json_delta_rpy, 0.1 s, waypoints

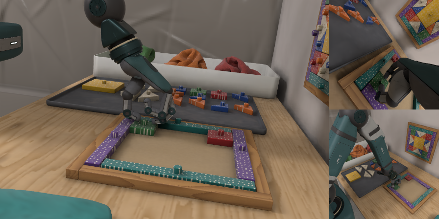R 503 -31 812, -9 -13 -99, 99 10 -10, 11, tips 17 28 107, 17 65 108, 7 43 71. Base. Camera 586 -661 1033, -7 96 -28, 99 10 9

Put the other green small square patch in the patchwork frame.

{"arm": {"position": {"x": -0.6, "y": 0.0, "z": 0.1}, "grip": 0.10, "thumb": {"thumb_x": -0.1, "thumb_y": 0.8, "thumb_z": -0.4}, "index": {"index_x": 0.3, "index_y": -0.8, "index_z": -1.0}, "middle": {"middle_x": -1.0, "middle_y": 0.0, "middle_z": 3.0}}, "base": {"forward": 0.3, "left": 0.0, "turn_left": 0.0}}
